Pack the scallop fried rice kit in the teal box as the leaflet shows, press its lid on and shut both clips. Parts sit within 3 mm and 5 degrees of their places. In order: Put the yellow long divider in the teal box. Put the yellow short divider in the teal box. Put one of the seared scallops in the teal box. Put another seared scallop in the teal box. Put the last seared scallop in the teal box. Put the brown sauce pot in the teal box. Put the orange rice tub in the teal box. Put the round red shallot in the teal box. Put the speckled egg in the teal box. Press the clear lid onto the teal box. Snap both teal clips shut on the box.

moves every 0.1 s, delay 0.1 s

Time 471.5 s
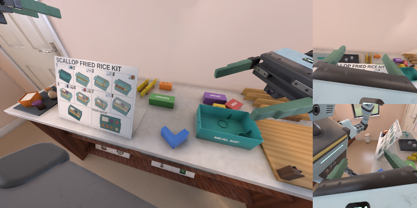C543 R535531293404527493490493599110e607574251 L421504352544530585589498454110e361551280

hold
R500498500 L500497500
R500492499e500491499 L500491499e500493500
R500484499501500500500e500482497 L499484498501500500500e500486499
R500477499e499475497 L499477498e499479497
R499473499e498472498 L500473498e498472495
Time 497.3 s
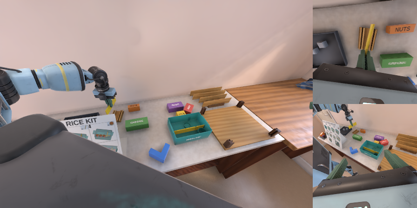C543 R599552293431550552560500580110e638565198 L434616371500600500597500474003e383541314

L555499491500534500500
L557501491500536499500
L557502490500537499500e533494522
L556502490500536500500
L556502490500536500500
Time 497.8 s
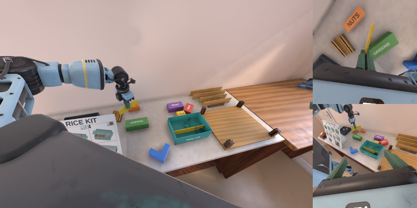C543 R599552293431550552560500580110e638564198 L464616366499600500558500419003e400538326

L557502490500536499500
L557502490500536499500
L557501490500536500500e546500514
L557501490500536500500e548500512
L558500490500537500500e549502509
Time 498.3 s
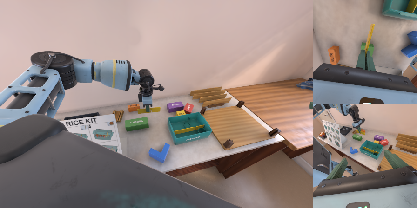C543 R599552293431550552560499580110e638564198 L496617360500600500493500400003e424539334

L557502489500537500500e549505506
L558499490500536499500
L557501491500536499500
L558502491500537500500
L557501490501537500500
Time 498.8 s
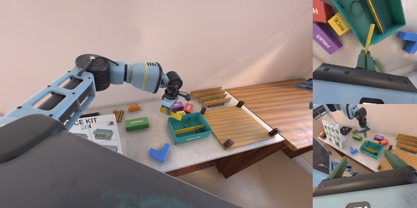C543 R599552293431550552560500580110e638565198 L528618354499600499430499428003e453543335

L557501490501536499500
L556501490500536499500
L555502491500534500500
L545503492501523500500
L533504494501512499500
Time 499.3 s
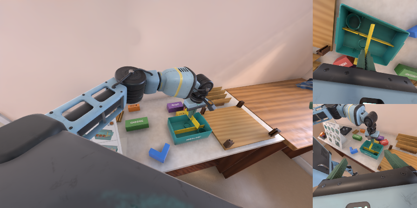C543 R599552293431550552560500580110e637565198 L555619349500600500403500476003e482550324

L517503498
L505501500
L500500501500500500500
hold
hold
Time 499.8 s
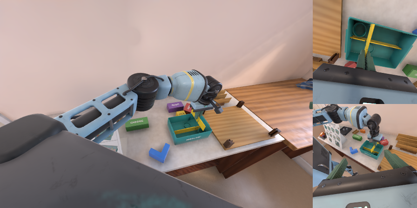C543 R599552293431550552560499580110e638565198 L558619349500600500402500478003e487552320

L500502501504500501500
L500505502508500502500
L500507501
L501507499502500500500
L500507499
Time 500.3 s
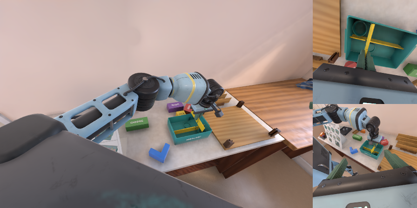C543 R599552293431550552560499580110e638565198 L558622349499600507402500478003e488552320

L500506498
L500508498498500500500
L500511499496500499500
L500514500495500499500
L500516500495500499500
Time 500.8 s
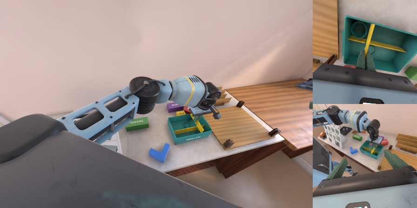C543 R599552293431550552560500580110e638565198 L558627349499600503402500478003e489556319

L500516500
L501517500
L500518500
L500518500
L500514500
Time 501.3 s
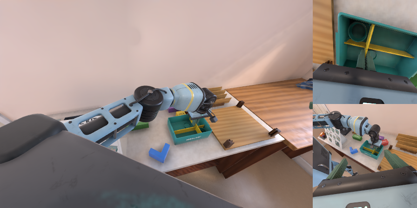C543 R599552293431550552560499580110e638565198 L558637349500600500402500478003e491562316

L500509500
L500504500
L500502500
hold
hold
L500500500500500500514
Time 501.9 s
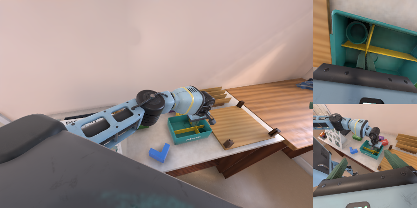C543 R599552293431550552560499580110e638565198 L558639349500600500402500478003e492564315

L500500500500500500513
hold
hold
L500497500
L500485500
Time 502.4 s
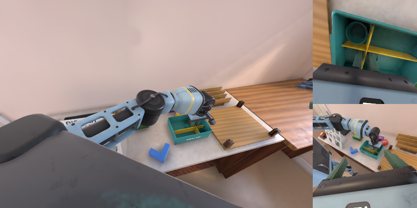C543 R599552293431550552560500580110e638565198 L558639349500600500402500478016e492564315

L499471500
L498458500500499499500
L494453501501498499500
L485461505503494497500e469468522
L474475509505489495500e457472525
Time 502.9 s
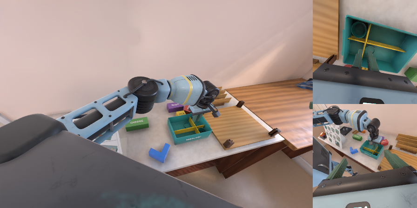C543 R599552293431550552560499580110e637565198 L555619350502600503404503474016e482549324

L468481512505487493538e451476523
L462479513506485491500
L454477515507481490500
L447477516508479489500
L441479518509477488500
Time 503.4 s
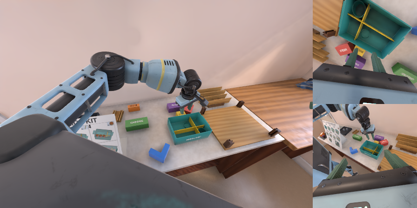C543 R599552293431550552560500580110e638565198 L532607358516597520419524447054e449536335

L435482519509476488500
L433486518508476489500
L432489518507475490500
L430493518506475491500e437502482
L428495517504475492500e441505478
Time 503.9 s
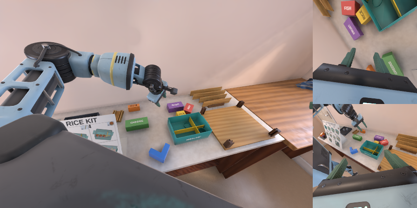C543 R599552293431550552560499580110e638565198 L500600367522589541454546424054e411533330

L427498515502475494500e445508475
L426500513500475495500e449510472
L428500511499476495500e454511469
L428500510499476496500e459512468
L427500507499476496500e461512465
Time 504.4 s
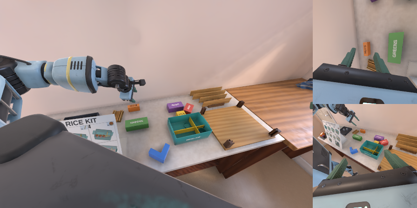C543 R599552293431550552560499580110e638564198 L456598376508586551503551414054e383539314

L426500504499476496500e465514464
L425497503500475496500
L426496501501476497500
L427496499501476497500
L427495498501476496500
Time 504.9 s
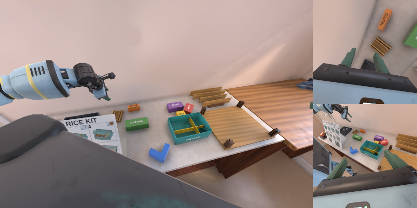C543 R599552293431550552560499580110e638565198 L415597377491586551544549425054e366547293

L426494496502477496500
L426493493502477496500
L429492490502477497500e489514470
L430492486503477497500e492516472
L431493481503477496500e493517469
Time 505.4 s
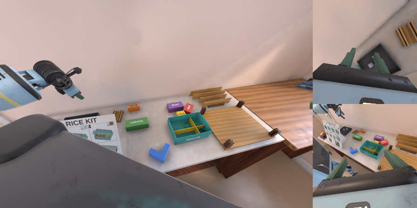C543 R599552293431550552560500580110e637564198 L375593372476585547576546454054e359555275

L431493476503477496500e495515471
L432497471503478497500e497515472
L434499468503478496500e498514472
L437502465503477494500e499512473
L440505463503477492500e500510477
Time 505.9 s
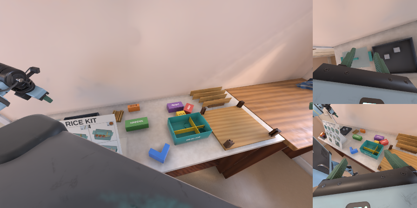C543 R599552293431550552560499580110e638564198 L341592358467585540591541489054e357563259

L442511460502477490500e501510481
L445514458502478489500e502511483
L448518456502478488500e502510485
L451525455501478488500e502509490
L454531456501477488500e502507493
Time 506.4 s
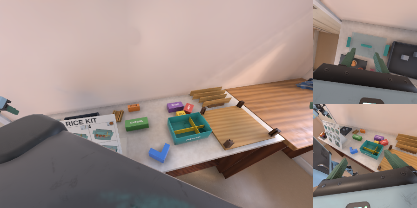C543 R599552293431550552560499580110e638565199 L311600336471591530593520530054e358569251

L458535456501477488500e503508495
L461537456501478489500e502506499
L466539461501481491500e501506505
L476539472500486494500e502507508
L487536486500492497500e502508509
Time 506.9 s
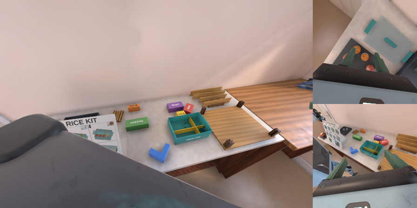C543 R599552293431550552560500580110e638564198 L289620313481596521576501565054e359572252

L494535495500497499500e503510509
L498529500
L500516501
hold
hold
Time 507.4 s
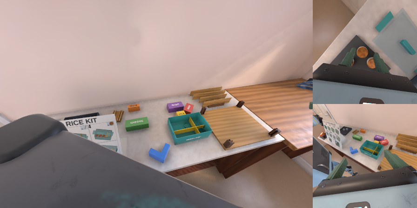C543 R599552293431550552560499580110e638565198 L287634310481596521573500568054e360575255

hold
L499504497
L498509494
L498514495
L500515498500500500497
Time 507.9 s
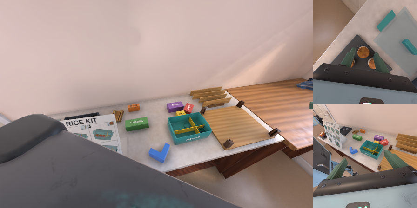C543 R599552293431550552560499580110e638565198 L286637309481596521573500568054e361577255

L500513500
L500509500
L500504501500500500497
hold
L500500500
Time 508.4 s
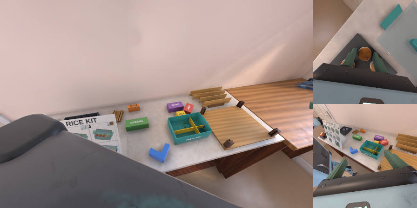C543 R599552293431550552560499580110e638565198 L287642309481596520573500568048e361578256

L500500500500500500497
hold
L500500500500500500497
hold
L500500500500500500497
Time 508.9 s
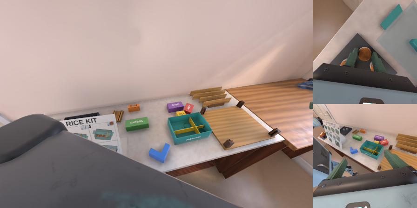C543 R599552293431550552560499580110e638565198 L286642309481596520573500568042e361578256

hold
L500500500500500500497
hold
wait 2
L501487499
L501472499
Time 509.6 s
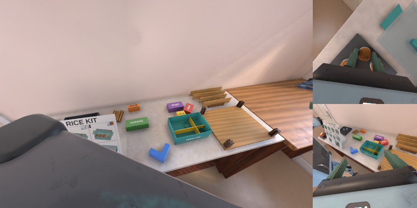C543 R599552293431550552560500580110e638565198 L287639309481596520573500568038e361577255

L500459500e496488490
L502453501e496487491
L509455506500501500500e495487491
L518460511e498491489
L529467517500502500500e498496491
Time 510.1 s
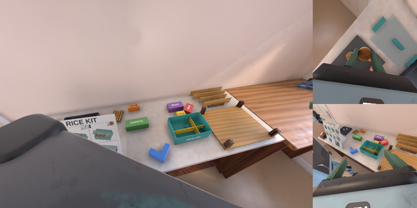C543 R599552293431550552560500580110e638564198 L292614312481596521574500567038e359571249

L535475520e500499492
L524486514500501499500e500500497
hold
hold
L500501500
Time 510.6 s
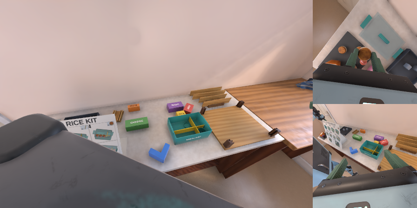C543 R599552293431550552560499580110e638565199 L301609317482596521575500566038e359571247

hold
L504498502
L520490512500502500500
L538481522500503500500e500500500
L547479527500503500500e500501504
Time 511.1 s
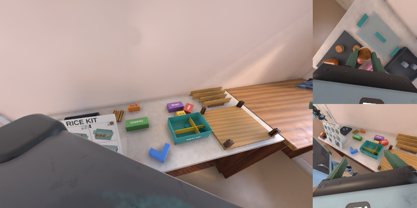C543 R599552293431550552560500580110e638565198 L312604323482596522577500564038e359571246

L549481528500503500500e499499508
L550483528500503500500e498496511
L551485528500503499500e498495514
L552488527500503499500e498495518
L553489527500504500500e499496520
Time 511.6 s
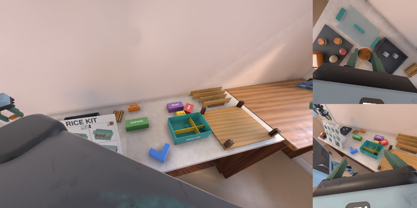C543 R599552293431550552560500580110e638565198 L337596336483596522580500560038e358569252

L553490527500504500500
L553493526500504499500
L553492525500503499500
L554495525500503499500e501487531
L554496524500504500500
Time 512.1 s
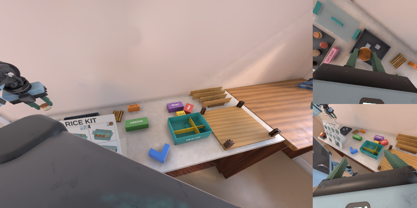C543 R599552293431550552560499580110e638564198 L369591351485596523584500554038e358563265

L555496522500504500500
L557498519500504499500
L559499516500503499500
L559501514500503500500
L559502513500504500500
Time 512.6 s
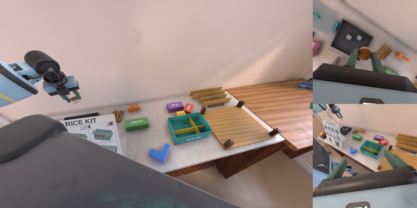C543 R599552293431550552560499580110e638564198 L401591360486596524588501548038e362551284

L558504510500504499500
L558504507500504499500e519476535
L558504504500504499500
L558504503501503500500
L560507500500503500500
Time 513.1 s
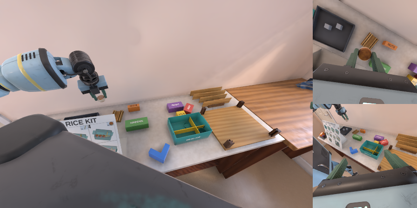C543 R599552293431550552560499580110e638564198 L430594363488596525590500543038e374538304

L560507499500504499500
L559508498500504499500
L558508497500504500500e544486532
L558509494500504500500e545488529
L557510490500504499500e545493525
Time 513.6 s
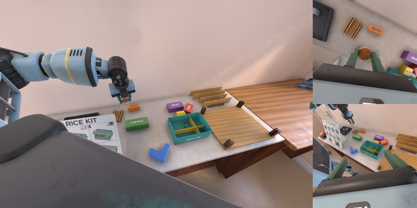C543 R599552293431550552560499580110e638564198 L463598361490596526593500536038e397530322

L556512486500503499500e546497523
L555510482500503499500e547497519
L553512478500504500500
L553512476500504500500
L552516475500503500500
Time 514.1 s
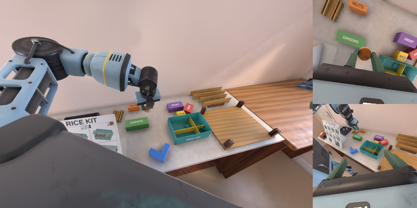C543 R599552293431550552560499580110e638565198 L493605351491596526595500530038e424530333

L551516475500503499500e552506507
L551517476500504499500e552507504
L551518477500504500500e553511501
L550521476500504500500e553515498
L548520477501503499500e550515494
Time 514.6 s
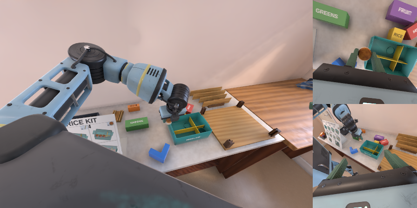C543 R599552293431550552560500580110e637564198 L523616336493596527597500523038e453535334

L539517481500502499500e540514492
L528512487
L514505493
L504503498
hold
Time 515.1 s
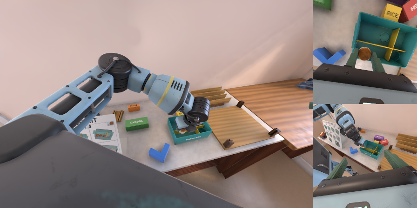C543 R599552293431550552560500580110e638565198 L534621331494596527597500522038e466540331

hold
L500511500
L500523500
L500529500
L501528501
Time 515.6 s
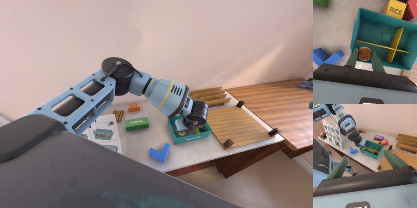C543 R599552293431550552560500580110e638565198 L534630331494596527597500522038e467546331

L500527501
L500526500
L500519500
L500511500
L500504500
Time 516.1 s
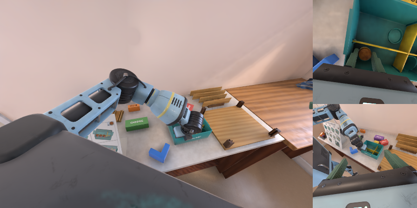C543 R599552293431550552560499580110e638565198 L534640331494596527597500522038e469553330

L500501500
hold
hold
L500500500500500500503
hold
L500492500
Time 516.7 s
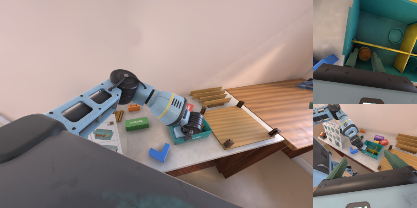C543 R599552293431550552560499580110e638565198 L534641332494596527597500522041e469553330

L501478500
L500463500e496474502
L499454500
L491451507501500498500
L476456520503500494500
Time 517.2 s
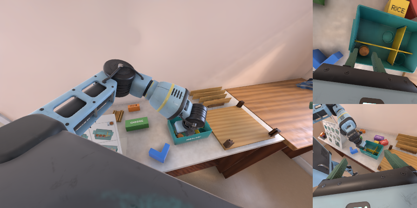C543 R599552293431550552560499580110e637565199 L532621333495596528597498522041e464540332

L464460531505499491513
L457462537506498490500
L453465538506498490500e430482499
L451468538506498491500e429486493
L448472537507498492500e432493488
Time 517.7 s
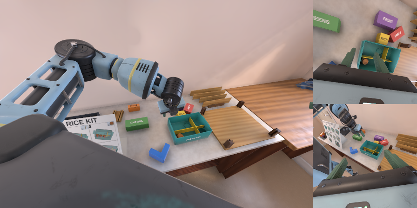C543 R599552293431550552560499580110e638565198 L509600352512592538595478524054e428529333

L444477537508497494500e435498484
L441482535508497497500e440502480
L440484532508497499500e444504476
L437486526507496500500e446507472
L434491518505495502500e451511470
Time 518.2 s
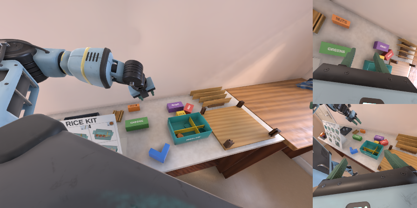C543 R599552293431550552560499580110e638565198 L477590370515584551592468525054e395531321

L431494510504494505500e455512468
L429497503502494507500
L428500498501494507500
L427498496500493508500
L426499493500493508500
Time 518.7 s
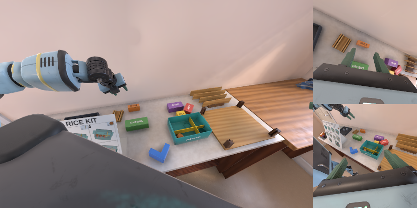C543 R599552293431550552560499580110e638565198 L441588372502583556591476533054e372541301

L427499492500494508500
L427499489499494508500
L427499487498493508500e483527457
L428498485498493508500e487527460
L428497483498493508500e491526461
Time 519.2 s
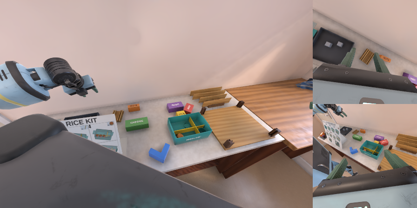C543 R599552293431550552560500580110e638565198 L401588366483583553589490544054e360555277

L429495480498494508500e494521463
L429496478497494507500e496519464
L430496477497493507500e498515468
L432499476496493507500e499512470
L432499473496494506500e501511473
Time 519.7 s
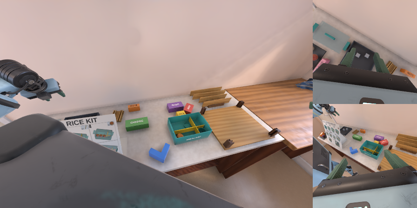C543 R599553293431550552560500580110e638565198 L363586355467582546584504554054e358566259

L433501470496494505500e501508472
L436505467496494503500e502507474
L438509464495495501500e503507475
L443515461494495499500e503505478
L446517457494495497500e503503478
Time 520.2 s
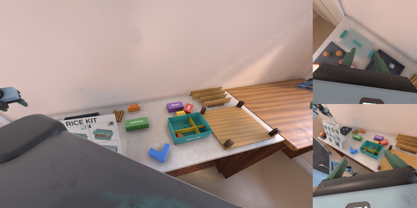C543 R599552293431550552560500580110e638564198 L324590334459585533577513562054e359569244

L450521455495496495500e504505480
L454527455495497494500e504505484
L458531456496497492500e503503488
L460535457497497491500e503504492
L463538457498497490500e502504497
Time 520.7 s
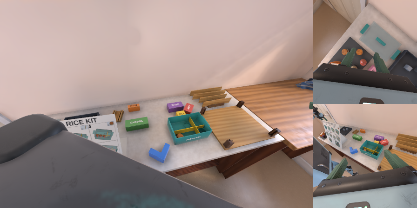C543 R599552293431550552560500580110e638565198 L301603313468591524575509565054e360572237

L464540456498497490500e500503503
L471540463498498492500e499504509
L482538477499499495500
L491537488499500497500
L497535497500500499500
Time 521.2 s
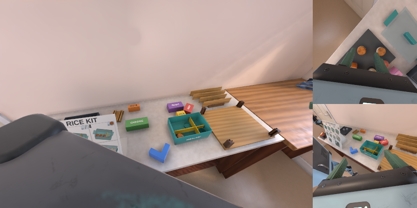C543 R599552293431550552560500580110e638565198 L286625294481596520574500568054e361574241

L499527500
L500512500
hold
hold
hold
